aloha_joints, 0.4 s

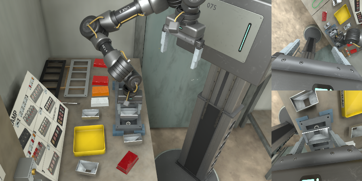R joints 52 42 -97 121 -75 -41 116, 299 -258 107, 0 0 -100, 75 -66 0, 83. L joints 137 -4 -97 118 -55 36 -139, 314 -40 542, 0 0 -100, 0 -100 0, 110. Torso joints 945. Base. Camera 890 315 967, -55 -51 -66, -71 70 6
[2.399, -0.076, -1.695, 2.062, -0.957, 0.621, -2.426, 1.00, 0.907, 0.733, -1.696, 2.107, -1.305, -0.710, 2.029, 0.76, 0.945, 0.000, 0.000, 0.000]

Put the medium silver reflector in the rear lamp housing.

[2.398, -0.076, -1.695, 2.063, -0.956, 0.621, -2.426, 1.00, 0.928, 0.731, -1.741, 2.090, -1.244, -0.709, 1.988, 0.70, 0.945, 0.000, 0.000, 0.000]
